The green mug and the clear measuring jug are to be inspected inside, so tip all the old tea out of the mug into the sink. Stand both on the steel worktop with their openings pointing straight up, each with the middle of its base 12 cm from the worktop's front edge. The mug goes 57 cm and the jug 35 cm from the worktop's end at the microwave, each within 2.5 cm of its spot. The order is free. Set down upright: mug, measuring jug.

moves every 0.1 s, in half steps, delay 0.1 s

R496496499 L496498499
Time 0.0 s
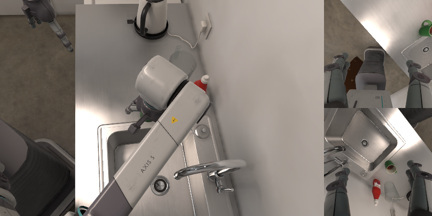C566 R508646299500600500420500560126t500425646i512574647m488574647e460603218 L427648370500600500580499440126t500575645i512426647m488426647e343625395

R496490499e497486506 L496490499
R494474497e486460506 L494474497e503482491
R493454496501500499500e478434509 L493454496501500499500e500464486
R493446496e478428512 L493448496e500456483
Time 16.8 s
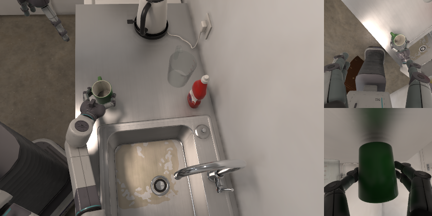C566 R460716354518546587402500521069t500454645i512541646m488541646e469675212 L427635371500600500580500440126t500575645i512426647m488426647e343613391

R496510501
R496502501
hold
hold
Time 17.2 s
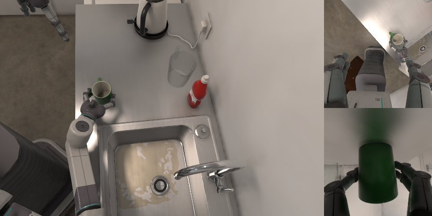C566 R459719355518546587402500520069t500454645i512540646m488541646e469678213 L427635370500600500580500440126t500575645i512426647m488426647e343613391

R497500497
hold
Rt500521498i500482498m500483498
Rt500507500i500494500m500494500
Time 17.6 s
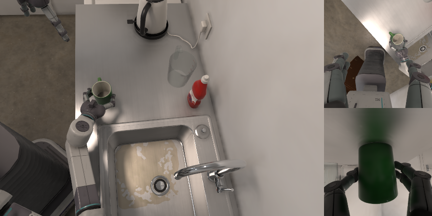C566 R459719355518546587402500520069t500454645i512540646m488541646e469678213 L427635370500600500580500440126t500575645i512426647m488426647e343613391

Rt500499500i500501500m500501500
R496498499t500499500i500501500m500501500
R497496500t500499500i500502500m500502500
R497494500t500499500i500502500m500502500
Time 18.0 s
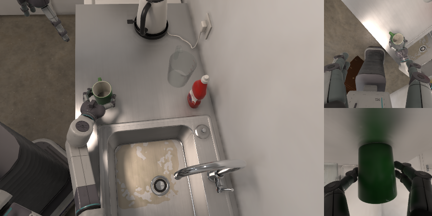C566 R459720355518546587402500520073t500451645i512542646m488542647e468678213 L427635370500600500580500440126t500575645i512426647m488426647e343613391

Rt500496500i500507500m500507500
R496492499t500489500i500513500m500512500
R496492499t500487500i500517500m500516500
R497488494t500486500i500517500m500518500
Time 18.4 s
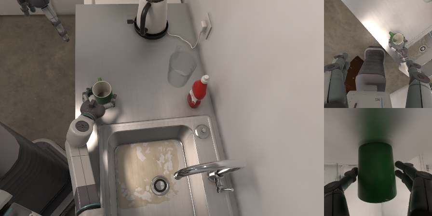C566 R459719355518546587402500520085t500446645i512549647m488549647e469678213 L427635370500600500580500440126t500575645i512426647m488426647e343613391

R497478492t500484500i500518500m500518500
R495456485t500490501i500510501m500510501
R495432479i500508500m500508500
R504418479500504500500t500496500
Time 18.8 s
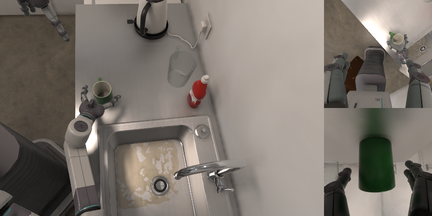C566 R459715353518546587402500520126t500427646i512570647m488570647e470674211 L427635370500600500580500440126t500575645i512426647m488426647e343613391

R520414485500508500500t500498499m500502499
R547424501500516500500
R572436517500522500500
R595448534499530499500
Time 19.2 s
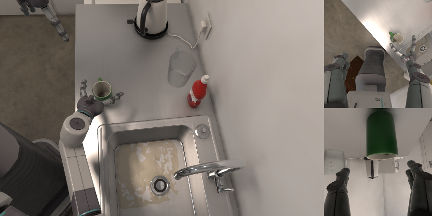C566 R464698351523546586403500526126t500425646i512574647m488573647e473662209 L426635370500600500580500440126t500575645i512426647m488426647e343613391

R608460543499534499500
R611478546500536500500
R611498543501536499500
R610524542501536499500
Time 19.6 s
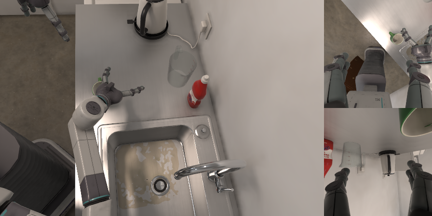C566 R486691358541546578412500547126t500425645i512574647m488574646e475670218 L427635371500600500580500440126t500575645i512426647m488426647e343613391

R608544540503536497500
R597548538503532497500
R581542534503526497500
R558530526503520497500
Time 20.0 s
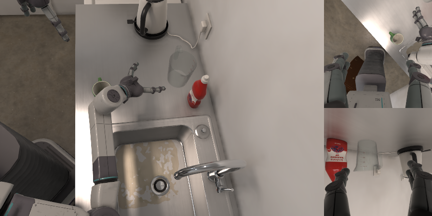C566 R509698366559545567426500567126t500425645i512574647m488574646e473683233 L427635370500600500580500440126t500575645i512426647m488426647e343613391

R536520515500512497500
R516510507500506497500
hold
hold
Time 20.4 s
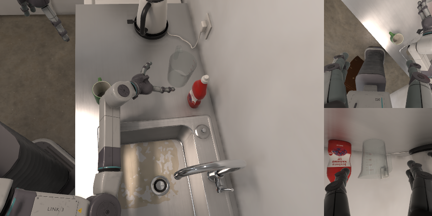C566 R519703370566544561433500574126t500425645i512574647m488574646e472687241 L427635371500600500580500440126t500575645i512426647m488426647e343613391

hold
R504500504
R513504512
R524508524
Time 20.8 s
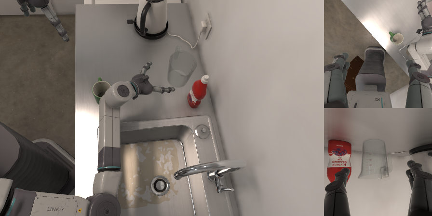C566 R520704371567544560433500574126t500425645i512574647m488574646e472688241 L427635370500600500580500440126t500575645i512426647m488426647e343613391

R535514533e502504541
R543520539
R547522540
R550524537
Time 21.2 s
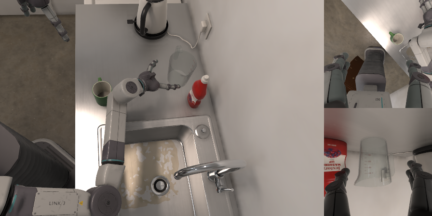C566 R527707377567544560433500574126t500425645i512574647m488574646e472689248 L427635371500600500580500440126t500575645i512426647m488426647e343613391

R550520532
R547518523
R539510518
R527508512
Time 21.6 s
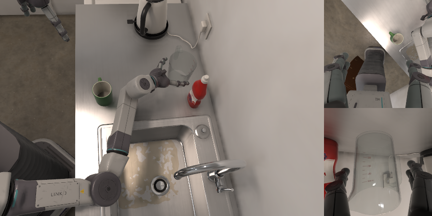C566 R538713384567544560433500574126t500425645i512574647m488574646e471690258 L427635370500600500580500440126t500575645i512426647m488426647e343613391

R517502511
R506500503
R500496500
hold
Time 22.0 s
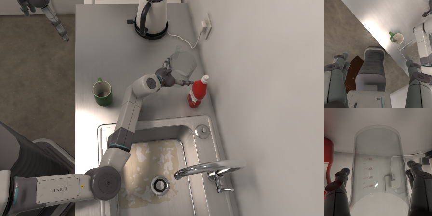C566 R543714386567544561433500574126t500425645i512574647m488574646e470689261 L427635370500600500580500440126t500575645i512426647m488426647e343613391

hold
Rt500506500i500495500m500494500
Rt500512500i500489500m500488500
Rt500512500i500489500m500488500
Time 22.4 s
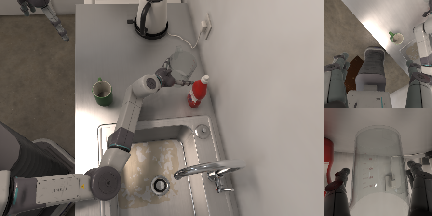C566 R543714386567544561433500574126t500427645i512572647m488572647e470689261 L427635370500600500580500440126t500575645i512426647m488426647e343613391

Rt500510500i500490500m500489500
Rt500507500i500489500m500501500
Rt500499502i500499501m500497501
Rt500510503i500492502m500487502
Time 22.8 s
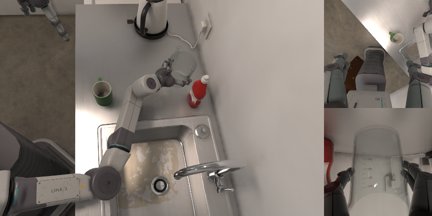C566 R543714386567544561433500574106t500438645i512560647m488562646e470689261 L427635371500600500580500440126t500575645i512426647m488426647e343613391

Rt500522503i500483502m500479502
Rt500526502i500479502m500478502
Rt500527500i500476500m500474500
hold
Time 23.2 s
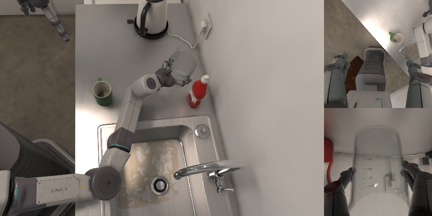C566 R543714386567544561433500574103t500440647i512560648m488561647e470689261 L427635370500600500580500440126t500575645i512426647m488426647e343613391

hold
Rt500525501m500474501
R494490500
R492478500
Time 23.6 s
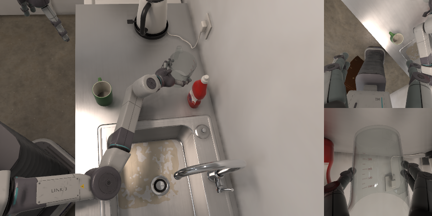C566 R543714386567544561433500574103t500440646i512560647m488561647e470689261 L427635371500600500580500440126t500575645i512426647m488426647e343613391

R489460500
R483442500
R473428502
R461424506
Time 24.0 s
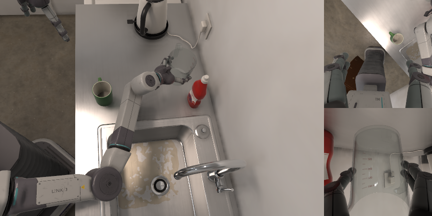C566 R541708387567543561433500574103t500440646i512559647m488561647e472688261 L427635370500600500580500440126t500575645i512426647m488426647e343613391

R442434514500498500500
R423450520501496501500
R406472523499494501500e497502511
R389486526500492500500
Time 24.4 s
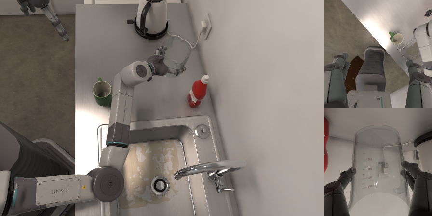C566 R531695389566544562432500573103t500440646i512559647m488561647e473685261 L427635370500600500580500440126t500575645i512426647m488426647e343613391

R379494528500492500500
R377498526500492500500
R375496526500490500500
R373496528500490500500
